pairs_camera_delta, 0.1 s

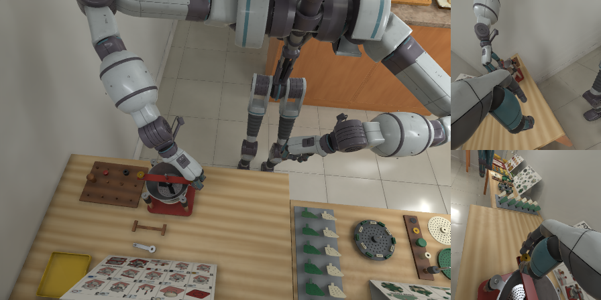R -123 108 1000, -2 49 87, 74 60 -32, 17, tips 21 39 153, 34 75 154, 9 77 154. L 257 30 1016, -5 47 88, 99 12 -1, 23, tips 21 -28 153, 22 -88 154, 9 -54 93. Base. Camera 1113, 3 -50 -87

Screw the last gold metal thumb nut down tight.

R: position x=+0 y=+0 z=-1 rotation rx=-0.3 ry=+2.9 rz=+5.6 grip=-15 thumb thumb_x=+1 thumb_y=+5 thumb_z=-1 index index_x=-1 index_y=-3 index_z=-1 middle middle_x=+0 middle_y=-3 middle_z=-1 | L: position x=+0 y=+0 z=+0 rotation rx=-0.1 ry=+0.0 rz=+0.0 grip=+1 thumb thumb_x=+0 thumb_y=+0 thumb_z=+0 index index_x=+0 index_y=+0 index_z=+0 middle middle_x=+0 middle_y=+0 middle_z=+0 | base forward=+0 left=+0 turn_left=+0.0
